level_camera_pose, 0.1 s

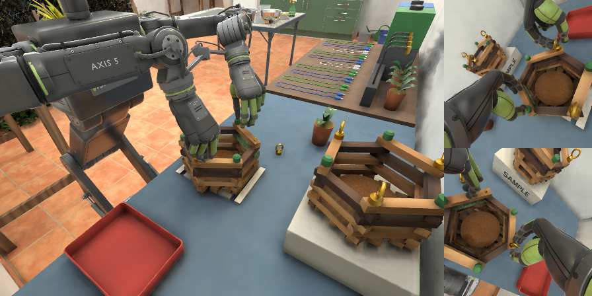R -69 333 420, -29 94 18, 78 34 -52, 22, tips 15 27 125, 24 63 126, 6 64 126, -10 40 66, -21 39 60. L 45 335 553, -1 100 0, -37 0 93, 34, tips 15 -22 124, 24 -71 125, 6 -71 125, -10 -40 66, -21 -39 59. Base. Camera 482, -2 62 78, 100 3 0
R483583355471594518578534448022t500500500i500500500m500500500r500500500l500500500 L511584388499600500463500593034t500500500i500500500m500500500r500500500l500500500 B500500500

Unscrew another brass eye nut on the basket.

R483583355471594518578534448013t500505500i500494500m500495500 L511585388499600500463500593034t500499501
